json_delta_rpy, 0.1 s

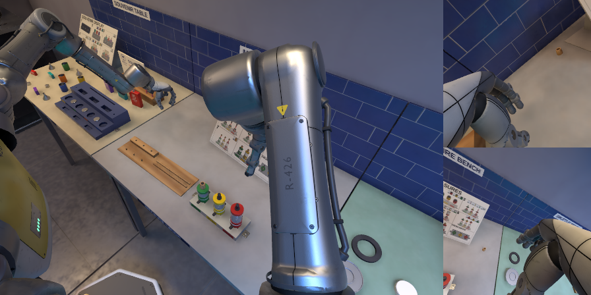R 600 -205 500, 0 0 -100, 100 0 0, 104, tips 9 -10 133, 25 112 135, 7 113 135, -11 113 131. L 619 584 113, 0 0 -100, -97 -25 0, 38, tips 14 -23 134, 26 -78 135, 7 -78 135, -11 -43 71. Base. Camera 331 -461 892, 35 60 -72, 87 -49 1

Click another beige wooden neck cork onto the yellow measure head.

{"right": {"position": {"x": -0.7, "y": -0.7, "z": 0.2}}, "left": {"position": {"x": -0.6, "y": -0.5, "z": 0.6}}, "base": {"forward": 4.0, "left": 6.3, "turn_left": -1.3}}
